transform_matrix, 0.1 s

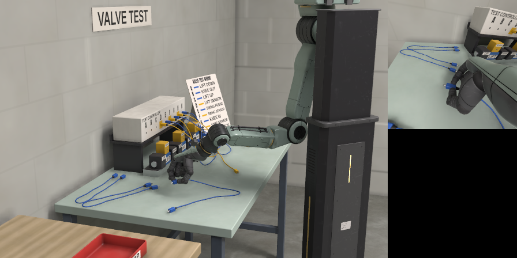R 141 575 49, -13 40 -91, 96 29 -1, 1, tips 21 41 128, 25 68 132, 8 54 75, -14 52 66. Base. Camera -1644 1250 748, 89 -38 -24, -39 -92 -1
matrix: -0.257 0.957 -0.130 0.141 0.868 0.288 0.404 0.575 0.424 -0.009 -0.905 0.049; gripper: 0.001; thumb: 0.021 0.041 0.128; index: 0.025 0.068 0.132; middle: 0.008 0.054 0.075; ring: -0.014 0.052 0.066
base: 0.000 0.000 0.000

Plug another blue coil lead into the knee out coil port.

matrix: -0.113 0.992 -0.054 0.196 0.900 0.125 0.417 0.541 0.421 -0.001 -0.907 0.051; gripper: 0.000; thumb: 0.024 0.060 0.119; index: 0.028 0.049 0.119; middle: 0.008 0.055 0.076; ring: -0.014 0.052 0.067
